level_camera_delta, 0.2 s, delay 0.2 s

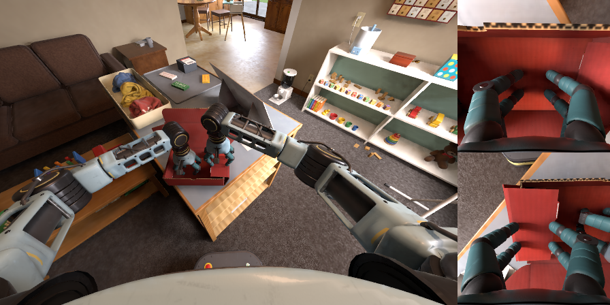R -37 514 357, 1 100 1, -100 1 1, 45, tips 18 -30 130, 19 31 131, -19 33 130, -19 -30 130. L -174 580 352, 0 100 1, -100 0 0, 34, tips 18 26 130, 19 -24 130, -19 -24 130, -19 26 131. Base. Head -3 53. Camera 1417, 0 79 61, 100 0 0

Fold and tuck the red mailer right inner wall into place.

R499503504500500501499t500500502i500500500m500493501r500499501 L499503504500500500504t500501501i500497501m500498501r500501500 B500500500
